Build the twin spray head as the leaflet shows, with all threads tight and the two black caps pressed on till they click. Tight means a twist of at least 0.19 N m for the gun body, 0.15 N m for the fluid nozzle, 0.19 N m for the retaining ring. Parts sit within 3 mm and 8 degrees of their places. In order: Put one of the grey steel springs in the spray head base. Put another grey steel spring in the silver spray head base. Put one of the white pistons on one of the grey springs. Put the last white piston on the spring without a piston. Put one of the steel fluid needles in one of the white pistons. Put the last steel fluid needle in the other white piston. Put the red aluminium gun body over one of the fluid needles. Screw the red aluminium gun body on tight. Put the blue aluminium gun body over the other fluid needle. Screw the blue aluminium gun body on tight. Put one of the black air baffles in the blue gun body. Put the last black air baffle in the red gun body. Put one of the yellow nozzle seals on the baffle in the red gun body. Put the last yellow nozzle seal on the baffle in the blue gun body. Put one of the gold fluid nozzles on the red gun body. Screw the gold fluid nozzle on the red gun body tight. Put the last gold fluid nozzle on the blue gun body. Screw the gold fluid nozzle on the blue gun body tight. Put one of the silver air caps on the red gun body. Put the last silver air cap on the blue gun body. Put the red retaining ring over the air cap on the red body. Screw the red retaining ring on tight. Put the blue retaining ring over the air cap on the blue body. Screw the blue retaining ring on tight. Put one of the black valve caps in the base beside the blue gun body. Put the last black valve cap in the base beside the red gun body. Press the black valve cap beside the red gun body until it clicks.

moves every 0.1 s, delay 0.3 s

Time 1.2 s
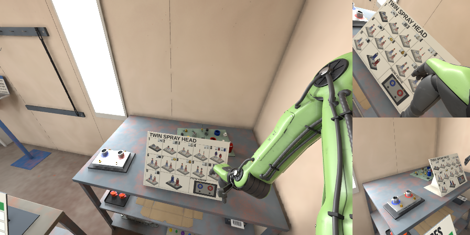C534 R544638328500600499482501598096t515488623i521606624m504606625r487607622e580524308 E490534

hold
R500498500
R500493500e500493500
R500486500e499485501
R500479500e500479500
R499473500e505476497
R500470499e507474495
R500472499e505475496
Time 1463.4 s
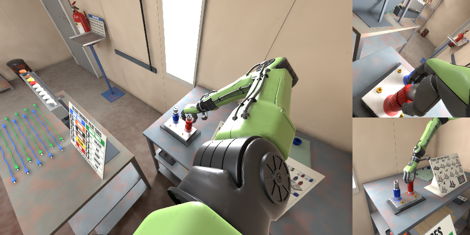C550 R521665382502600503414500550038t514519624i524571625m506573625r490541557e573560336 E448550

R500503499499516500500m500494499r499501499
R500502499501516498500
R500502499502516498500
R500501499501516499500
R501500499500516500500t504512498
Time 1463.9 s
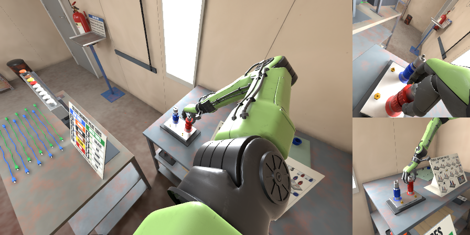C550 R520665382500600498431501573038t514518624i523571625m506572624r490543556e572559337 E448550

R501500499499516501500
R501500499499516501500
R501500499499516501500
R500500498500516501500
R500500498501516502500
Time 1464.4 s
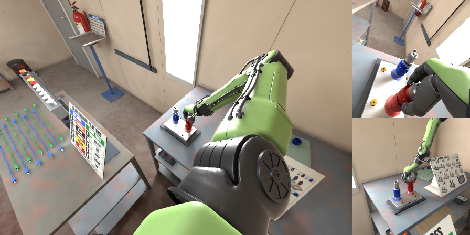C550 R521665382500600499455501589038t515518624i524571625m506572625r489543556e569557339 E448550

R500500498500516504500
R501500499499516507500
R501500499499513507500
hold
R500500498t501506499i500497499m500497499
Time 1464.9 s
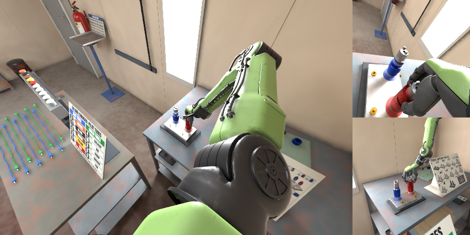C550 R521665382496600500479499598038t515519624i524572625m506573625r489543556e561553343 E448550

Rt499500500i500499500m500499500
Rt500498500i500501500m500501500
Rt500497500i500502500m500502500
Rt500496500i500503500m500503500
Rt500492500i500509500m500508500r500499502
Rt500493500i500510500m500510500r501498506
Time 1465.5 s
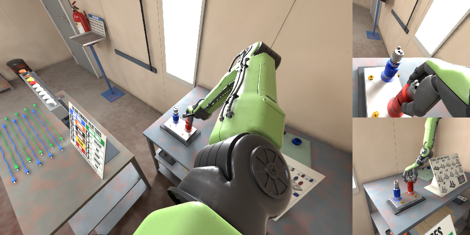C550 R521665382490600500491499600040t515518624i524573625m507574625r489543556e560553343 E448550

Rm500507500r501498508
hold
Rr500500504
R499500501500497498500
R499500501501491494500r500500502
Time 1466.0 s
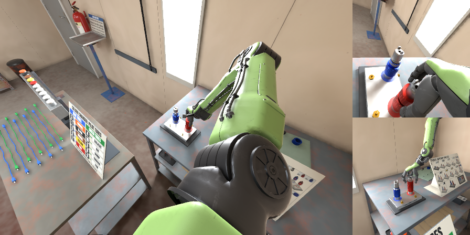C550 R521665382490600500491499600060t515510624i524584626m507585625r490541561e560553344 E448550

R499500500501486492500
R499500500500484494500
R499499500499484497500
R500499500499484499500
R500500499500484500500
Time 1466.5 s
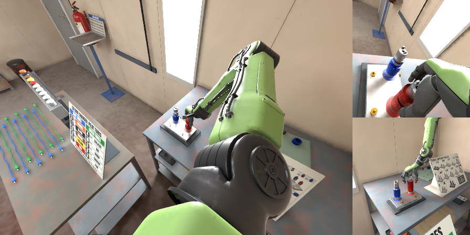C550 R521665382497600500479500598061t515509624i524585625m507585625r490541566e560552344 E448550

R499501499501484499500
R498501499501484499500
R499501500501484499500
R500501500499484500500
R501501500498484502500
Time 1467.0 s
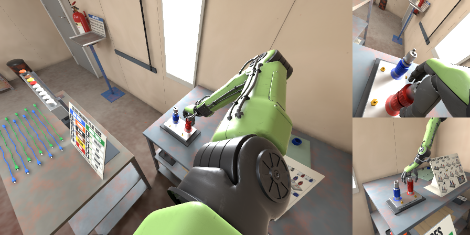C550 R521665382501600499452501588061t515509624i524585625m507585625r490541566e569557339 E448550

R501500500498484502500
R500499499500485501500
R500498499501485500500
R500498500503484499500
R500498500504484498500
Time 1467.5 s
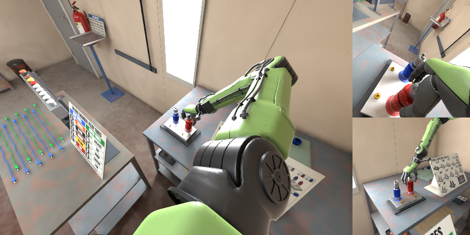C550 R521666382500600498429502570061t515509624i524585625m507585625r490541566e572559336 E448550

R499498499505484498500
R499499498505484498500
R500499498506484498500
R500499499505488498500
hold
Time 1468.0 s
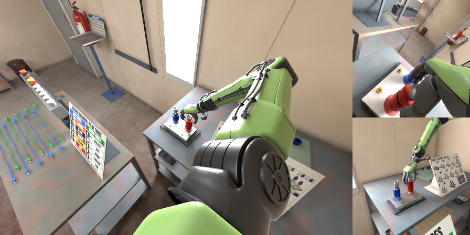C550 R521665382502600504412500548061t515509624i524585625m507585625r490541566e573560336 E448550

hold
hold
Rt500506500i500495500m500495500
hold
Rt500506500i500495500m500495500
Rt500504500i500495500m500495500
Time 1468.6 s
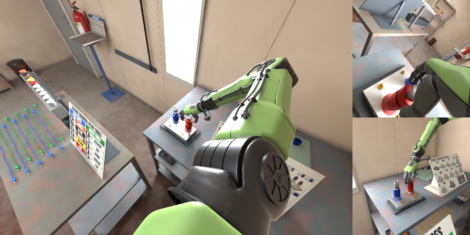C550 R521665381503599511405500532061t515509624i524585625m507585625r490541566e573560336 E448550

Rt500504500i500495500m500495500
Ri500495500m500495500
Rt500504500i500495500m500495500
Rt500498500i500494500m500495500
Ri500494500m500499500
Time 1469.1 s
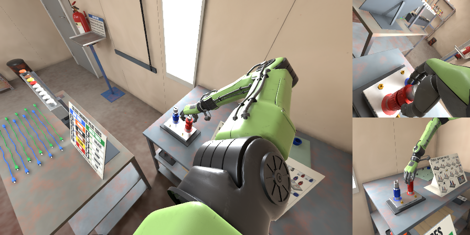C550 R521665381503599511405500533047t515516624i524578626m507578625r490541566e573560336 E448550

Rt500502500i500499500
Rt500507500i499498499m500497499r500500499
Rt500512499i499496499m500495499r500500497
Rt500508499m500496499
Rt500508499i499494499m500495499r500500497
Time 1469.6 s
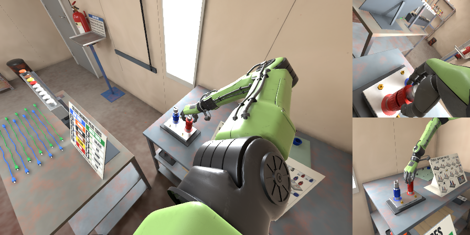C550 R521665381503599511405500533041t515516624i524571626m507574625r490541566e573560336 E448550

R500500500499503500500r500500497
R500501500497509501500
R500501501495514502500i500495499r500500497
R500501501494516503500
R500502501494516503500t502509499m499494499r500501497
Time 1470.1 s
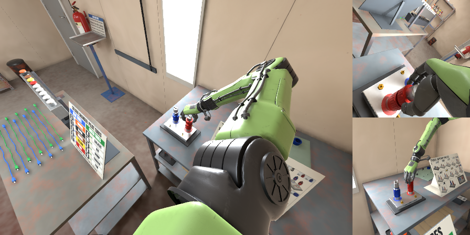C550 R521665381503599510406500534039t515518624i524571625m507573625r490541562e573560336 E448550

R501502501495516502500t502511499i499494499
R501502500496516501500t503512498m499493498r500501498
R500503500497516501500m500494498r500501498
R500503499499516500500
R500503499501516498500r499501499
